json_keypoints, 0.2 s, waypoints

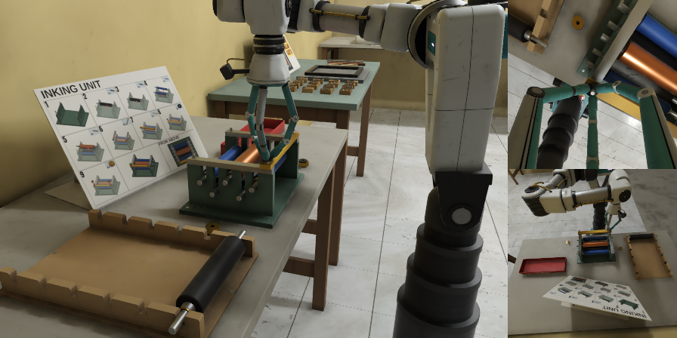R 375 5 154, 0 0 -100, -6 -100 0, 10, tips 0 -11 198, 10 7 198, -9 6 198. Camera 179 836 457, 24 -90 -37, -97 -26 0
{"arm": {"points": [375.1, 4.7, 274.3, 376.3, 20.0, 154.3, 374.3, -10.5, 154.3], "thumb": [0.0, -11.3, 198.3], "index": [10.4, 7.2, 198.4], "middle": [-9.2, 6.1, 197.8]}}

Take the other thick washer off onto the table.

{"arm": {"points": [375.7, 5.6, 269.4, 376.9, 23.2, 149.4, 374.7, -12.0, 149.4], "thumb": [0.0, -18.3, 199.3], "index": [14.4, 8.2, 198.4], "middle": [-15.2, 9.1, 198.8]}}
